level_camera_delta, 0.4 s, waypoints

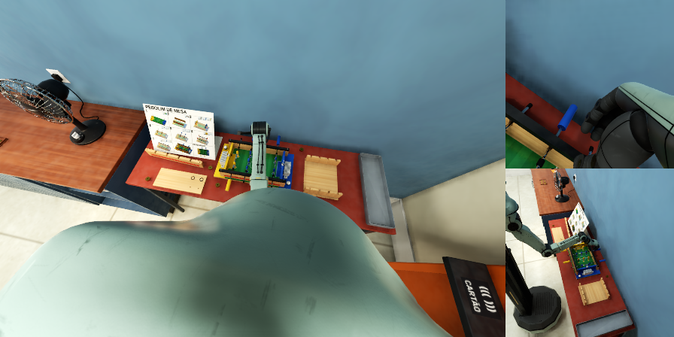R 34 806 623, 0 100 0, 19 0 98, 32, tips 19 31 149, 31 82 150, 8 82 150, -13 48 80. Base. Head 20 62. Camera 945, 0 88 47, 100 0 0

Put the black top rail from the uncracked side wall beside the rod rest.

R502547501500500500499t500500500i500500501m500500500r500500499 B500500500
